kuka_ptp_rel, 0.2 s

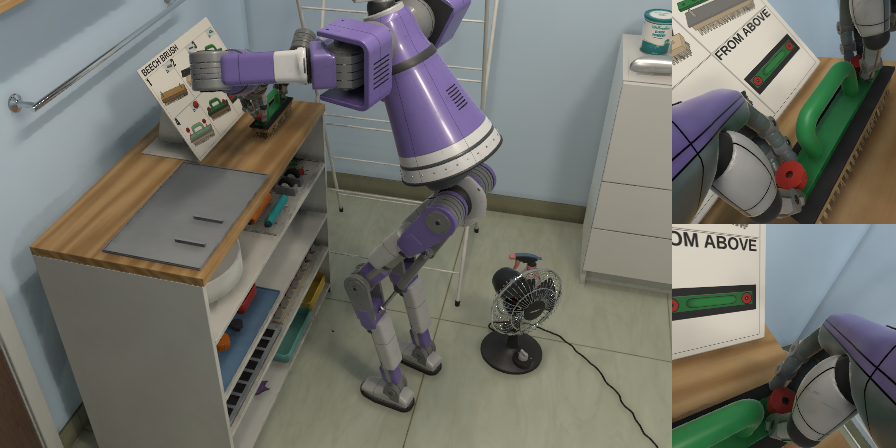R joints 51 16 -30 112 -4 -101 66, 531 -127 69, 10 15 -98, 82 -58 0, 21, tips 14 28 124, 24 63 125, 6 66 126, -10 40 60. L joints 117 37 -116 115 40 -46 86, 488 30 68, -6 -16 -99, -94 34 0, 20, tips 15 -28 124, 24 -65 126, 6 -62 125, -10 -40 61. Torso joints 426. Base. Camera -819 1501 1081, 47 -66 -59, -83 -56 -3

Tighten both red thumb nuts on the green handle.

R: PTP_REL {A1 0.06, A2 0.05, A3 -0.31, A4 -0.01, A5 -0.22, A6 -0.10, A7 -0.14}
R: GRIP(23.2)
R: SET_thumb({thumb_x 0.2, thumb_y -2.5, thumb_z 0.3})
R: SET_index({index_x -0.4, index_y 2.7, index_z 0.5})
R: SET_middle({middle_x 0.1, middle_y 1.0, middle_z 0.5})
L: PTP_REL {A1 -0.04, A2 0.14, A3 0.01, A4 -0.06, A5 0.05, A6 0.16, A7 -0.16}
L: GRIP(21.8)
L: SET_thumb({thumb_x -0.1, thumb_y 2.4, thumb_z 0.1})
L: SET_index({index_x -0.2, index_y -1.4, index_z 0.1})
L: SET_middle({middle_x 0.0, middle_y -1.2, middle_z 0.1})
